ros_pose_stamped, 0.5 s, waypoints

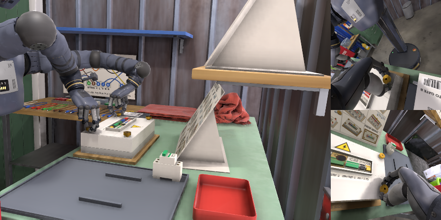R 434 -16 923, 0 0 -100, 83 -55 0, 19, tips 16 30 124, 24 63 125, 6 64 125, -10 41 57, -21 41 51. L 468 258 922, 0 0 -100, 80 60 0, 18, tips 14 -30 124, 24 -62 125, 6 -64 125, -10 -41 57, -22 -41 52. Base. Camera 774 -968 1192, -8 98 -19, 99 9 5
right_pose: {position: {x: 0.4339, y: -0.0157, z: 0.9229}, orientation: {x: 0.880, y: 0.474, z: 0.000, w: 0.001}}
right_gripper: {position: 0.0186}
right_thumb: {thumb_x: 0.0159, thumb_y: 0.0297, thumb_z: 0.1240}
right_index: {index_x: 0.0238, index_y: 0.0630, index_z: 0.1254}
right_middle: {middle_x: 0.0059, middle_y: 0.0636, middle_z: 0.1250}
right_ring: {ring_x: -0.0102, ring_y: 0.0411, ring_z: 0.0566}
right_little: {little_x: -0.0213, little_y: 0.0408, little_z: 0.0514}
left_pose: {position: {x: 0.4680, y: 0.2577, z: 0.9217}, orientation: {x: -0.447, y: -0.894, z: -0.001, w: 0.000}}
left_gripper: {position: 0.0182}
left_thumb: {thumb_x: 0.0143, thumb_y: -0.0296, thumb_z: 0.1240}
left_index: {index_x: 0.0237, index_y: -0.0616, index_z: 0.1245}
left_middle: {middle_x: 0.0063, middle_y: -0.0639, middle_z: 0.1246}
left_ring: {ring_x: -0.0097, ring_y: -0.0413, ring_z: 0.0570}
left_little: {little_x: -0.0216, little_y: -0.0410, little_z: 0.0518}
base: {forward: 0.0000, left: 0.0000, turn_left: 0.000}

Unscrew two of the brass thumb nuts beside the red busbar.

right_pose: {position: {x: 0.4327, y: -0.0161, z: 0.9240}, orientation: {x: 0.506, y: 0.862, z: 0.001, w: 0.000}}
right_gripper: {position: 0.0035}
right_thumb: {thumb_x: 0.0155, thumb_y: 0.0442, thumb_z: 0.1199}
right_index: {index_x: 0.0226, index_y: 0.0557, index_z: 0.1233}
right_middle: {middle_x: 0.0058, middle_y: 0.0572, middle_z: 0.1226}
right_ring: {ring_x: -0.0101, ring_y: 0.0431, ring_z: 0.0558}
right_little: {little_x: -0.0209, little_y: 0.0408, little_z: 0.0514}
left_pose: {position: {x: 0.4679, y: 0.2568, z: 0.9222}, orientation: {x: 0.080, y: -0.997, z: -0.003, w: 0.001}}
left_gripper: {position: 0.0035}
left_thumb: {thumb_x: 0.0171, thumb_y: -0.0436, thumb_z: 0.1199}
left_index: {index_x: 0.0231, index_y: -0.0567, index_z: 0.1236}
left_middle: {middle_x: 0.0060, middle_y: -0.0573, middle_z: 0.1220}
left_ring: {ring_x: -0.0107, ring_y: -0.0425, ring_z: 0.0558}
left_little: {little_x: -0.0214, little_y: -0.0413, little_z: 0.0514}
